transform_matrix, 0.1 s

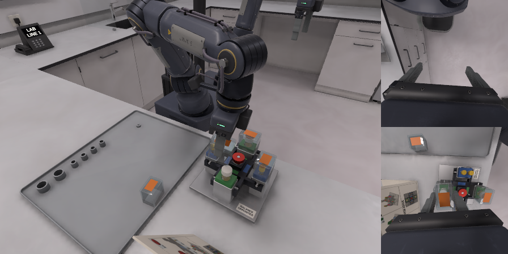R 392 -467 1103, -10 -1 -100, -24 97 2, 43. L 356 124 1226, 0 0 -100, 0 100 0, 110. Base. Camera 584 -817 1471, -50 60 -62, 78 63 -2
right matrix: -0.967 -0.236 -0.097 0.392 -0.236 0.972 -0.007 -0.467 0.096 0.017 -0.995 1.103; gripper: 0.043
left matrix: -1.000 0.000 -0.001 0.356 0.000 1.000 0.001 0.124 0.001 0.001 -1.000 1.226; gripper: 0.110
base: 0.000 0.000 0.000

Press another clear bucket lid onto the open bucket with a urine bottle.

right matrix: -0.984 -0.141 -0.105 0.416 -0.142 0.990 -0.007 -0.466 0.105 0.008 -0.994 1.082; gripper: 0.034
